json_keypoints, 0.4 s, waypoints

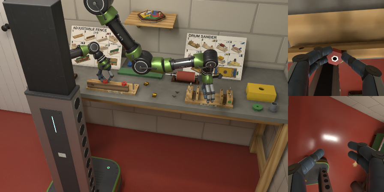R 99 -784 199, -31 -18 -93, -88 -32 35, 50, tips 0 -34 145, 12 33 147, -12 33 147. L 327 -120 86, 1 0 -100, -15 -99 0, 20, tips 0 19 144, 12 -15 144, -12 -22 146. Base. Camera -1150 -707 1102, 79 17 -59, 21 -98 -1
{"right": {"points": [136.0, -763.2, 311.2, 129.6, -773.1, 186.7, 67.7, -795.8, 211.7], "thumb": [0.0, -34.4, 145.3], "index": [11.5, 33.0, 146.5], "middle": [-11.5, 33.3, 146.7]}, "left": {"points": [326.6, -120.3, 205.7, 324.2, -140.0, 85.6, 330.4, -100.2, 85.7], "thumb": [0.0, 18.8, 144.0], "index": [11.5, -15.2, 144.5], "middle": [-11.5, -21.8, 145.7]}, "base": [0.0, 0.0, 0.000]}

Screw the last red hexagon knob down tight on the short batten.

{"right": {"points": [135.5, -762.4, 311.7, 129.3, -772.4, 187.2, 67.2, -795.1, 212.2], "thumb": [0.0, -34.5, 145.3], "index": [11.5, 33.1, 146.5], "middle": [-11.5, 33.3, 146.6]}, "left": {"points": [324.9, -117.9, 206.0, 322.0, -130.3, 86.0, 327.2, -105.2, 86.0], "thumb": [0.0, -12.1, 127.9], "index": [11.5, 2.5, 136.7], "middle": [-11.5, 5.4, 134.2]}, "base": [-0.1, 0.0, 0.000]}
